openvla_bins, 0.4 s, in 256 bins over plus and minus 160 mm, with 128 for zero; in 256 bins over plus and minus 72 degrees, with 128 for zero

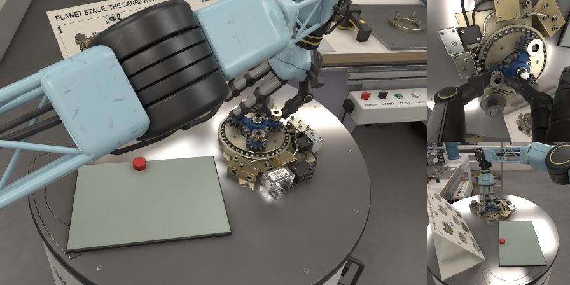R 150 -78 856, -23 74 63, -94 -1 -33, 24, tips 0 -27 175, 30 118 163, 0 20 176, -30 121 160. Base. Camera 584, 7 -74 -67

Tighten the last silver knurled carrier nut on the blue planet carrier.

128 128 129 124 178 173 14 128 132 126 128 122 133 128 122 125 128 121 133 128 128 128
